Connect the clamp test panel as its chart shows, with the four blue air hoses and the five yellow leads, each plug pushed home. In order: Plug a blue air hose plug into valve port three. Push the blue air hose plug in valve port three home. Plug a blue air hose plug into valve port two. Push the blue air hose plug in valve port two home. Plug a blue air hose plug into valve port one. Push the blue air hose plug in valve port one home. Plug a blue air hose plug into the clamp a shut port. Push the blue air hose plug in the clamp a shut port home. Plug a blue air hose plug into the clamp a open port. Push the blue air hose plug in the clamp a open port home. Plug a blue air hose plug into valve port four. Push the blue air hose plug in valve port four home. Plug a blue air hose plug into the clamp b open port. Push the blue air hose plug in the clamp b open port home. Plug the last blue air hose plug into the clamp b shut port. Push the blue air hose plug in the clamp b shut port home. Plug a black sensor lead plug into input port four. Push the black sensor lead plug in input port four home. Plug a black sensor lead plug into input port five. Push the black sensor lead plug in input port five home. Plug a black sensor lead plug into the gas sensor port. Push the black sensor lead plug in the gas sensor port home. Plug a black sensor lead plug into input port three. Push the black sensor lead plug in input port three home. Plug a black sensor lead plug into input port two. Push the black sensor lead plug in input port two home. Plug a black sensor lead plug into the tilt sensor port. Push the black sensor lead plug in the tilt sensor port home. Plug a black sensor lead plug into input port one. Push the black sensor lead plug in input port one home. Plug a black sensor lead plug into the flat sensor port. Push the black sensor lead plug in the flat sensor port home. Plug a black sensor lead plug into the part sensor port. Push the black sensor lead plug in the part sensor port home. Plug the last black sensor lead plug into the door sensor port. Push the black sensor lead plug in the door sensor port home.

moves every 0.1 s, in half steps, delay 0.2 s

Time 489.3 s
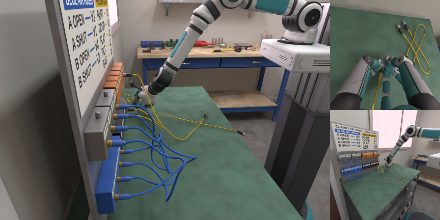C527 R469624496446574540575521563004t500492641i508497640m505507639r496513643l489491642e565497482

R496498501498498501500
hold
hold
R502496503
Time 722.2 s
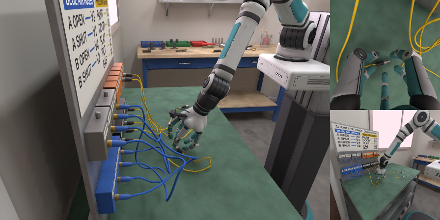C527 R519621416456589510548514587050t500467647i531490646m519526646r480527647l468490646e593485450

R531488478508530517500
R530488479508528517500
R531488478508528517500
R534490476509528518500
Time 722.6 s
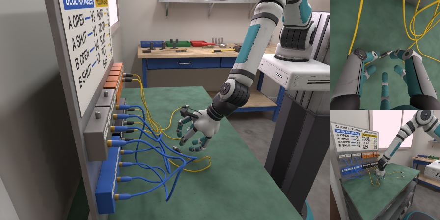C527 R526618411449583525563516576050t500467647i531490646m519526646r480527646l468490646e600485443

R534490476508526517500
R523492487505516509500
R509496498
R502498503500502500500
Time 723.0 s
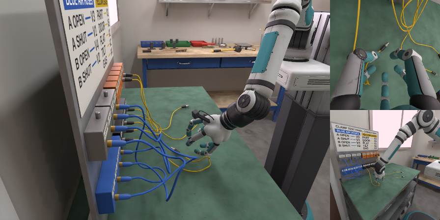C527 R533616406446575539575521563050t500467647i531490646m519526646r480527646l469490646e604490435

hold
hold
hold
hold
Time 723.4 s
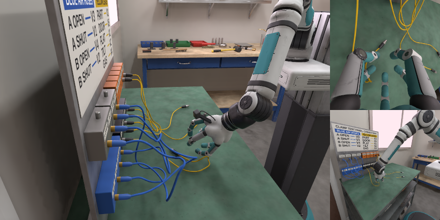C527 R533616406447574540576521562050t500467647i531490646m519526646r480527646l469490646e605491434

hold
hold
hold
hold
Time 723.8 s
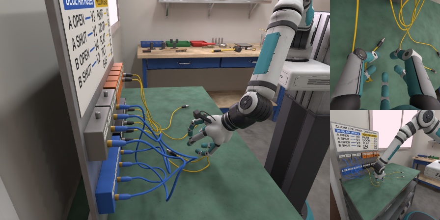C527 R533616406447574540576521562050t500467647i531490646m519526646r480527646l469490646e605491434

hold
hold
hold
hold
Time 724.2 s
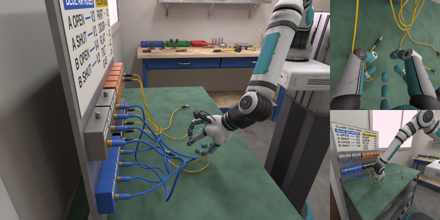C527 R533616406447574540575521562050t500467647i531490646m519526646r480527646l469490646e605491434

hold
hold
hold
hold
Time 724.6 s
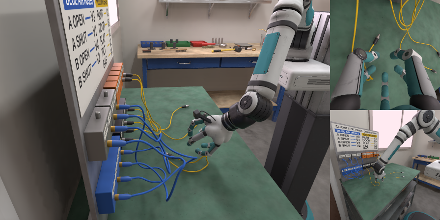C527 R533616406447574540575521562050t500467647i531490646m519526646r480527646l469490646e605491434

hold
hold
hold
hold
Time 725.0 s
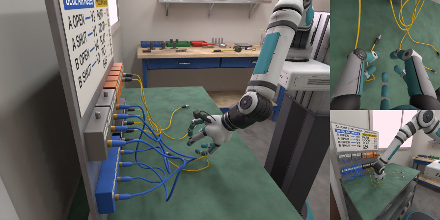C527 R533616406447574540575521562050t500467647i531490646m519526646r480527646l469490646e605491434

hold
hold
hold
hold
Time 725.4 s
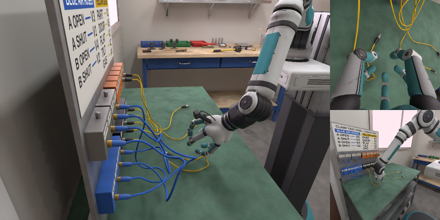C527 R533616406447574540575521562050t500467647i531490646m519526646r480527646l469490646e605491434

hold
hold
hold
hold
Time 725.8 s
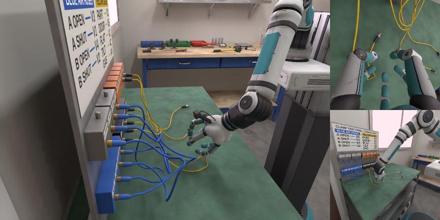C527 R533616406447574540575521562050t500467647i531490646m519526646r480527646l469490646e605491434

hold
hold
hold
hold
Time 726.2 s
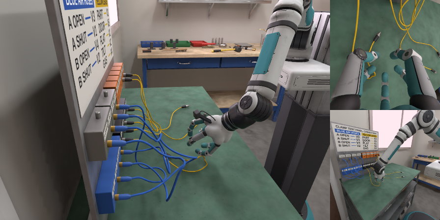C527 R533616406447574540575521562050t500467647i531490646m519526646r480527646l469490646e605491434

hold
hold
hold
hold
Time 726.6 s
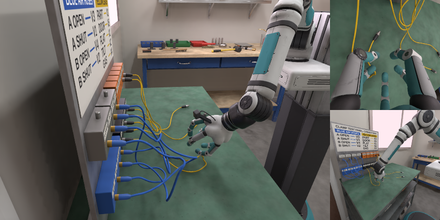C527 R533616406447574540575521562050t500467647i531490646m519526646r480527646l469490646e605491434

hold
hold
hold
R471508515500510500500
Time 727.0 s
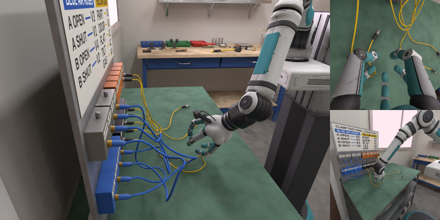C527 R533616406447574540575521562050t500467647i531490646m519526646r480527646l469490646e605491434

R440518527500522500500
R428524531500526500500
R435522528498526501500
R453522524500520503500
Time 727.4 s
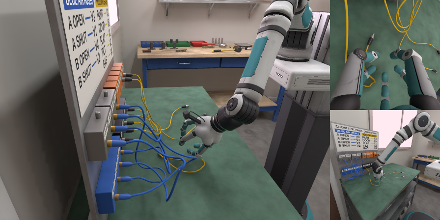C527 R524619410451574546582520554050t500467647i531490646m519526646r480527646l469490646e600496435

R469526519501512502500
R483526514
R490522510
R497514505
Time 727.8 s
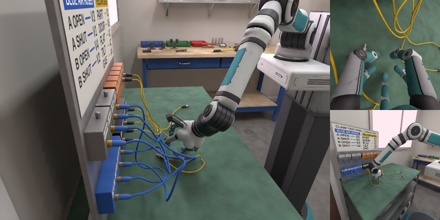C527 R515625414457574552588520543050t500467647i531490646m519526646r480527646l469490646e593507435

hold
hold
hold
hold
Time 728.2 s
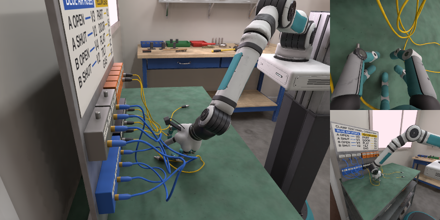C527 R514628415457574552588521543050t500467647i531490646m519526646r480527646l469490646e591510435

hold
hold
hold
hold
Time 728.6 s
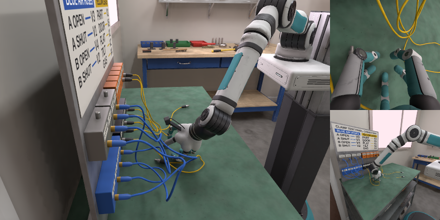C527 R514628415457574552588521543050t500467647i531490646m519526646r480527646l469490646e591510435

hold
hold
hold
hold
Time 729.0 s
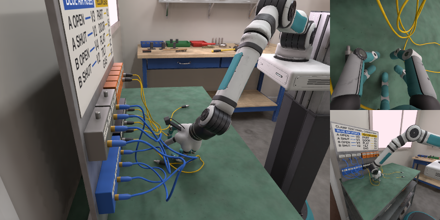C527 R514628415457574552588521543050t500467647i531490646m519526646r480527646l469490646e591510435

hold
hold
hold
hold
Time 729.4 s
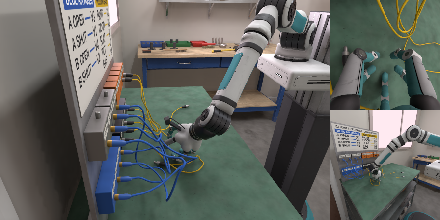C527 R514628415457574552588521543050t500467647i531490646m519526646r480527646l469490646e591510435

hold
hold
hold
hold
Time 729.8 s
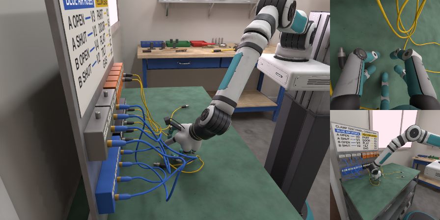C527 R514628415457574552588521543050t500467647i531490646m519526646r480527646l469490646e591510435

hold
hold
hold
hold
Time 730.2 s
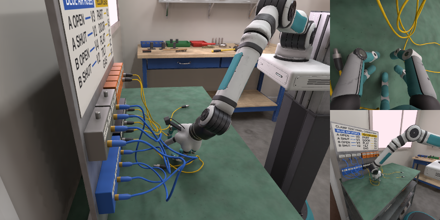C527 R514628415457574552588521543050t500467647i531490646m519526646r480527646l469490646e591510435

hold
hold
hold
hold
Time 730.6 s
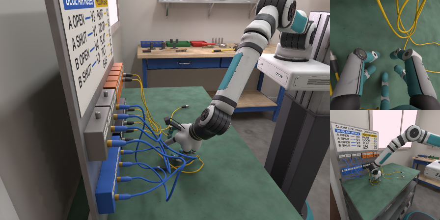C527 R514628415457574552588521543050t500467647i531490646m519526646r480527646l469490646e591510435

hold
hold
hold
hold
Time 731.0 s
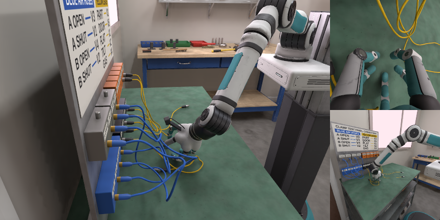C527 R514628415457574552588521543050t500467647i531490646m519526646r480527646l469490646e591510435

hold
hold
hold
hold
